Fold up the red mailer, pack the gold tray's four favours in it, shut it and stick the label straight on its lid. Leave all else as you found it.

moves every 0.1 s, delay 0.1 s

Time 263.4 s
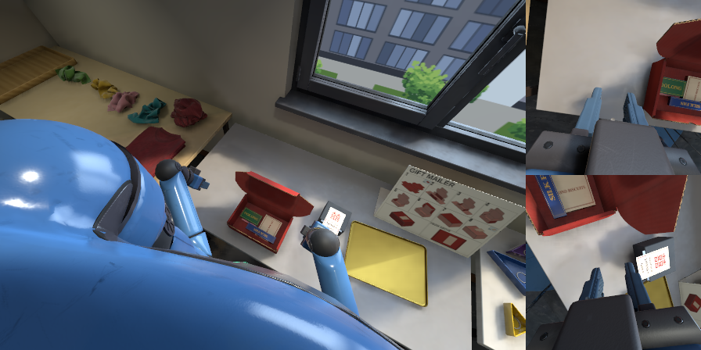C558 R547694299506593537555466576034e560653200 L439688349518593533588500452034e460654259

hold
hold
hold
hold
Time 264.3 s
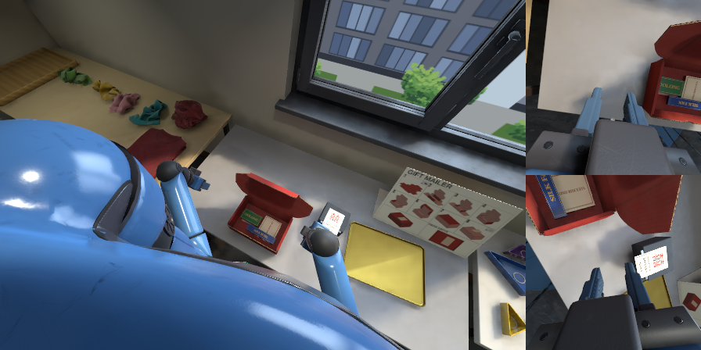C558 R547695299506593537555466576034e560654200 L439689349518593533588500452034e460655259

R503500500 L503500499 B498504499
R505499500 L504500500 B498505499
R506499499 L505500499 B498506499
R507500500500499500500 L506499499500499500500 B497507499
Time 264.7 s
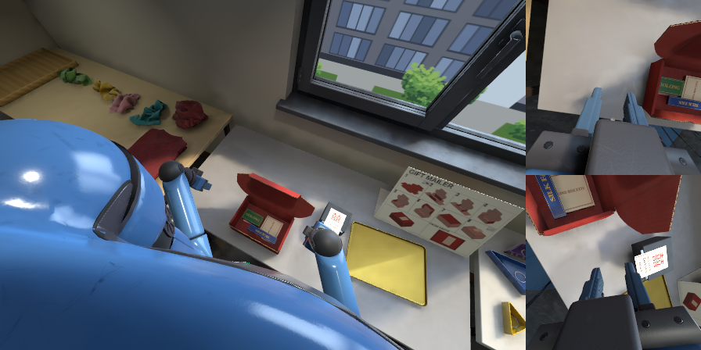C558 R550695299506593537555466576034e560654199 L441689349518593533588500452034e461655258

R508500500 L507499499 B496508498
R508500500 L508500498 B497508498
R508499500 L508500498 B497509498
R509499500 L509500499 B496510498
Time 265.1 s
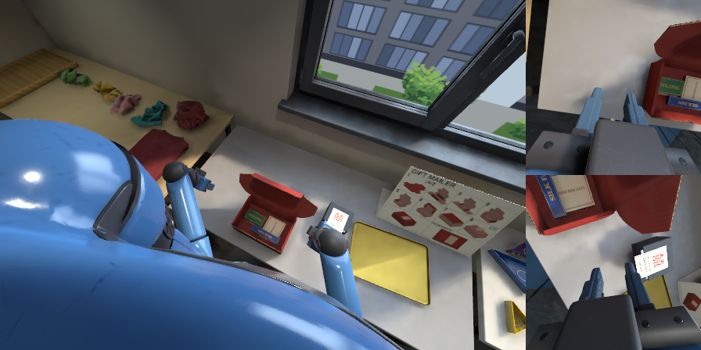C558 R554695299506593537554466577034e559653199 L445689348517593533588500453034e461655256

R510500500 L510500499 B495511498
R510500500500499500500 L509500498500499500500 B495511498
R512500500 L510499498 B495512498
R512499500 L511499498 B495513497
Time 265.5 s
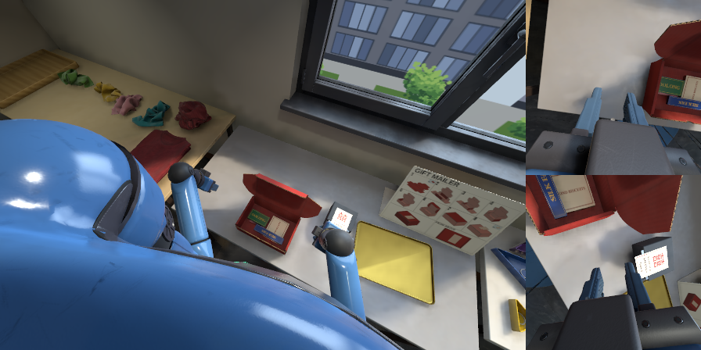C558 R558695299505593537553466577034e558653198 L448689347517593533589500454034e462655254

R512499500 L512500498 B495513497
R513500501500499500500 L512500499500499499500 B494513497
R514500501 L513500499 B494514497
R514500500 L513500498 B494515497
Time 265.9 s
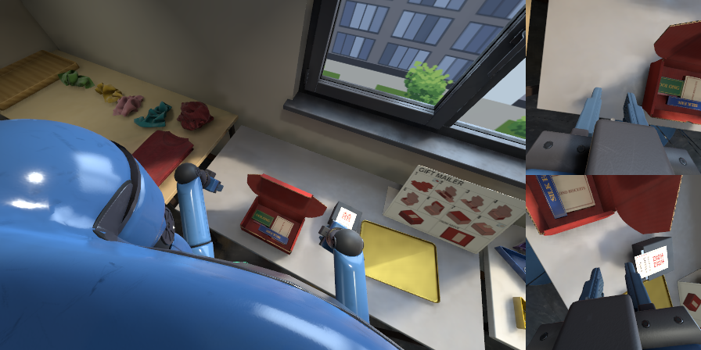C558 R563695299505593537553466578034e557653198 L454689347517593533589500455034e462654252

R514499500 L512499498 B494515497
R514499501500499499500 L513499498500499500500 B494515497
R514500501 L514500498 B494515497
R515500501 L514501498 B494515497
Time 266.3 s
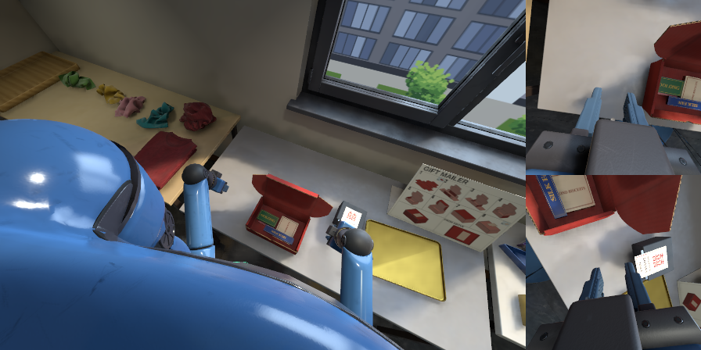C558 R570695299505593537552466578034e556654200 L460689346517593534590500456034e462654250

R516500500 L514500498 B494516497
R515500500500499500500 L514499498500499500500 B494516497
R514499501 L514499499 B493515496
R515499501 L513500499 B493515496
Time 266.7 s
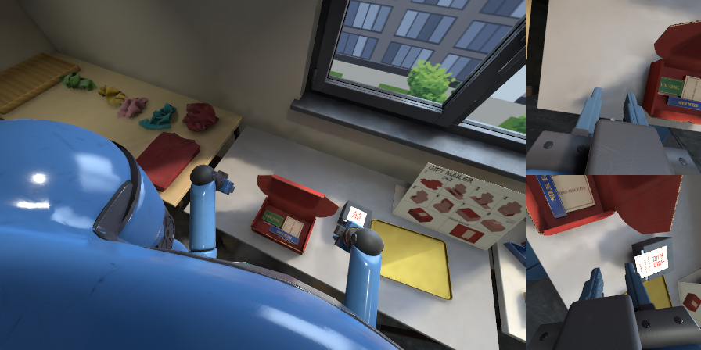C558 R576695300504593537551466579034e554654201 L466689345516593534590500457034e461654248

R515500500 L514500498 B494516497
R515500501500499500500 L514499498 B494516497
R514500502 L513500499500499500500 B494515497
R514500501 L513500499 B494514497
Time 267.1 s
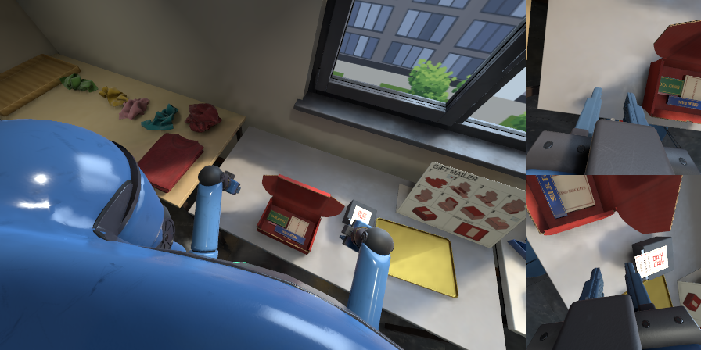C558 R584695300504593537550466580034e553654205 L473689345516593534590500457034e458654248

R514500500 L513500498 B494514497
R514499500 L513500498 B494514497
R513499501500499500500 L513500498500499500500 B494514497
R513500501 L512499499 B495513497
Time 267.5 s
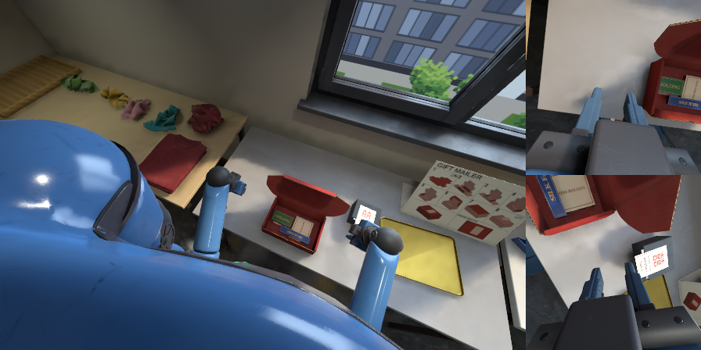C558 R589695300504593537550466580034e554654207 L478689344515593534591501458034e458654248

R512500501 L511499499 B495513498
R512500501 L511500499 B495512498
R511500501 L510500499 B495511497
R510500501500499500500 L510500499 B496511497
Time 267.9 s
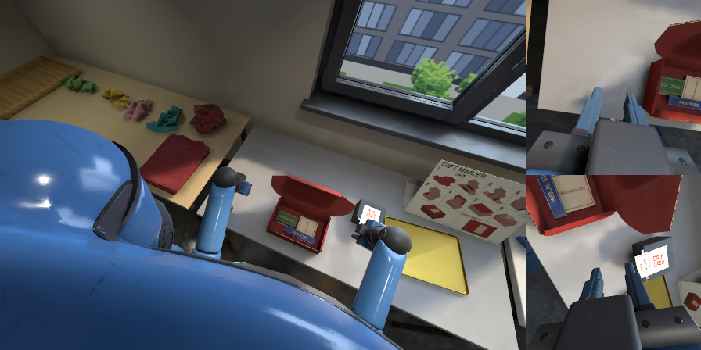C558 R595695301503593537550466580034e555655210 L483689343515593534591500458034e457654248

R510500500 L510499499500499500500 B496510498
R509499500 L508499499 B496509498
R508499501 L507500499 B496509498
R508500501 L507500500 B497508499
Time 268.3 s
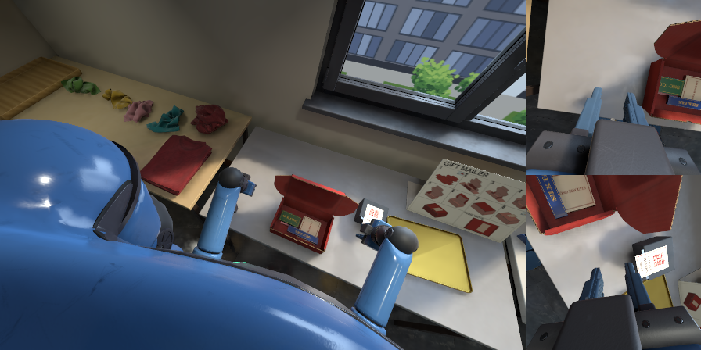C558 R599695301503593537549466580034e555655213 L487689343515593534591501459034e456654249

R507500500 L507500500 B497507499
R506500500500499499500 L506500499 B497506499
R505500500 L505499499 B498505499
R504500500 L504499499 B499504499
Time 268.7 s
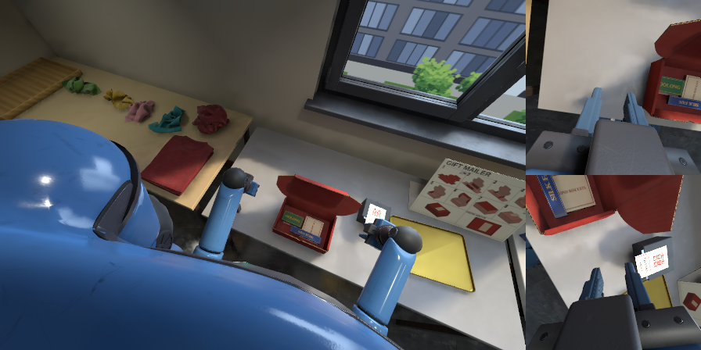C558 R602695301503593537548466581034e556655214 L490689343515593534591500459034e456654250

R504500501 L503500500 B499504499
R503500501 L502500500
L501500500 B499501500
hold
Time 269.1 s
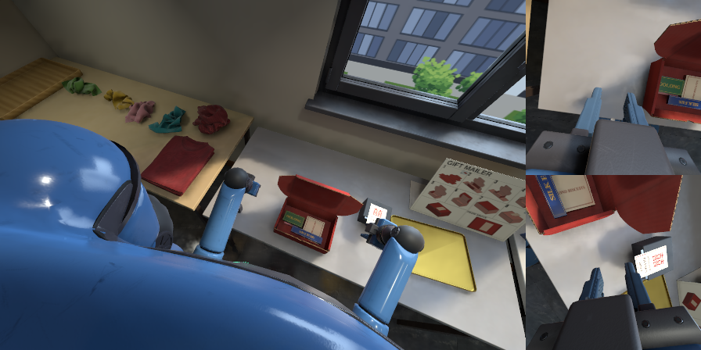C558 R603695302504593537548466581034e557655215 L491689343515593534591500459034e456654250

hold
hold
hold
hold
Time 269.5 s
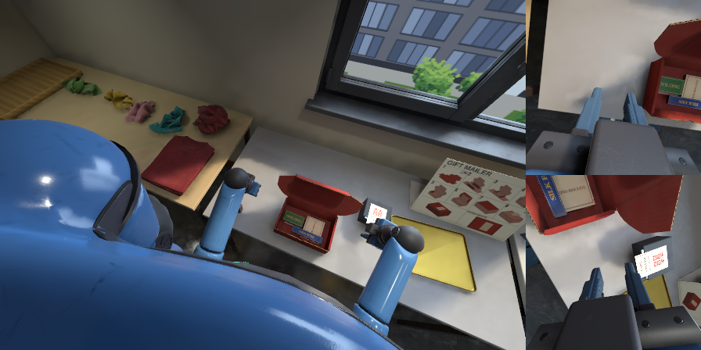C558 R603695302503593537548466581034e557655215 L491689343515593534591501459034e455654251

R501499504499500503500 L502500504499504499500
R503497507498499505500 L505499507499509497500
R505497508498499506500 L507498508499511497500
R505497509498499507500 L508498509499512497500
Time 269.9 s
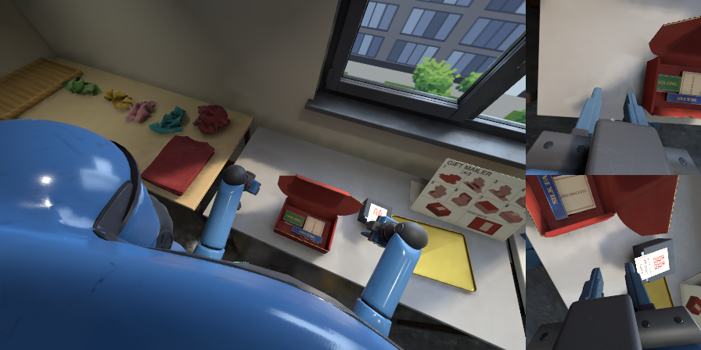C558 R604694304497594535549471582034e560655220 L493688345521593531586497450034e457655254

R504496509497498507500 L508499509499512496500
R503496509497498507500 L508499509499512496500
R503496509497499508500 L508499509498513497500
R504496510497499508500 L509498510499514496500
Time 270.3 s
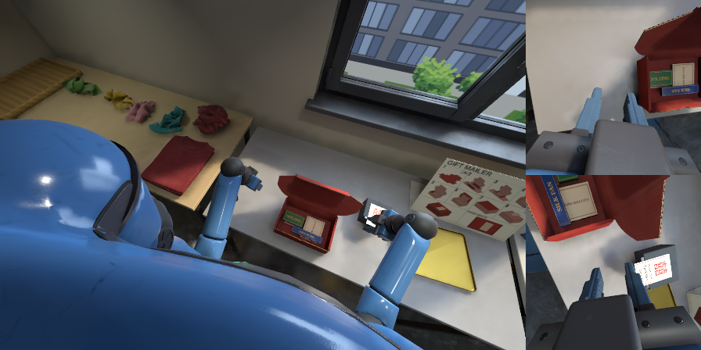C558 R605693308487594532550479584034e565654226 L496688349530592525576492436034e458655258

R505497510497499508500 L510499509499514496500
R505498511497499508500 L510499509498514496500
R504498511497498509500 L511499510498514496500
R503498511497498509500 L512499511499514495500
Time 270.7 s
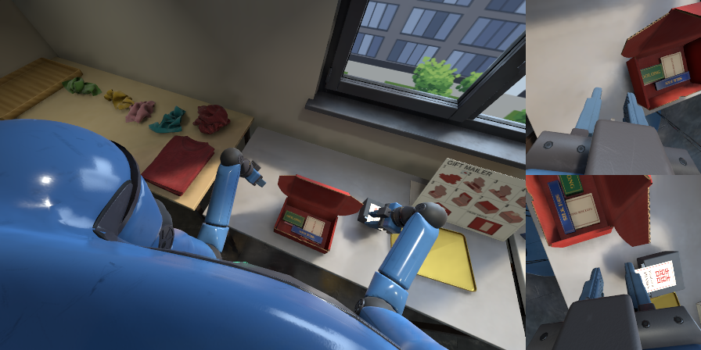C558 R607692312475593527550489586034e572652234 L500688353540590515560486421034e461655267

R504499511497499508500 L511500510499514495500
R504499510497499508500 L510499509499514496500
R504499510497498508500 L510499508499514496500
R504499511497498509500 L511500508499514496500
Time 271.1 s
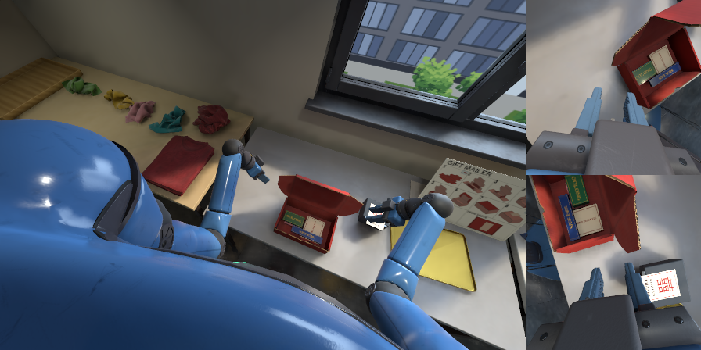C558 R609692317462590521549500587034e579648242 L505688358549587504540481410034e462653277

R503500511497499509500 L511501507499514496500
R502501511497499508500 L511502507499514496500
R501501511497498507500 L511503507499514496500
R501500511497498507500 L512503506499513496500
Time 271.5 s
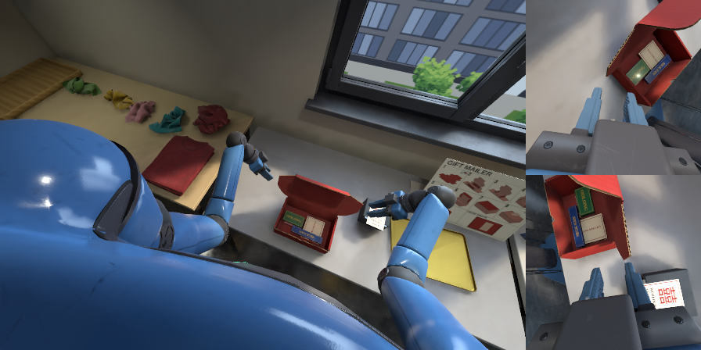C558 R610692322450585516546511588034e587642251 L510689361554584491518478404034e464651287

R500501511498499508500 L512503505498513496500
R499502510498499507500 L511504505499513496500
R499503510498499507500 L511504505499512497500
R498502509498499507500 L511504505499511497500
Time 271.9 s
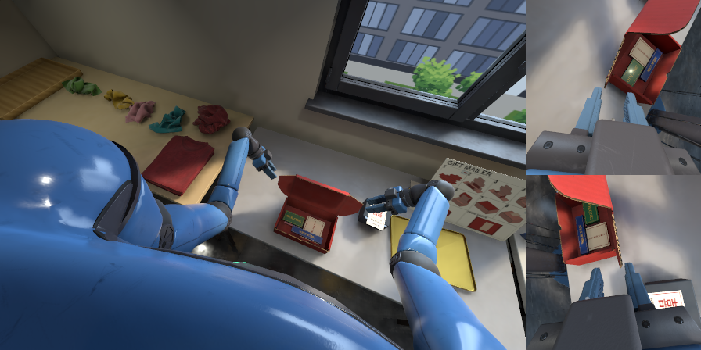C558 R610693327440579511542519588034e593635259 L515691364555580478497476403034e466647297

R498502508498499506500 L510504505499511497500
R499502507498499505500 L508504504499509497500
R499500504499499503500 L504502502500505498500
L501500500
